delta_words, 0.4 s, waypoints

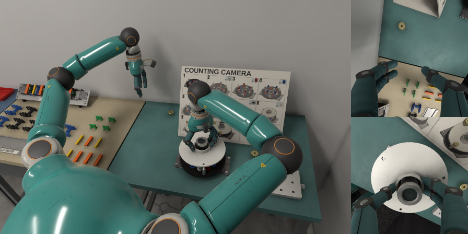R 32 689 637, 1 100 0, 94 -1 35, 50, tips 0 -35 145, 12 32 146, -12 33 146. L -206 608 910, 0 100 -1, -5 0 -100, 49, tips 0 34 145, 12 -32 146, -12 -33 146. Base. Camera 789, -6 65 76, 100 9 0

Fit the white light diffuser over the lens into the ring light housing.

R down 4 close 15t500528491i500478494m500477494 L right 0 open 1t500500500i500500500m500500500
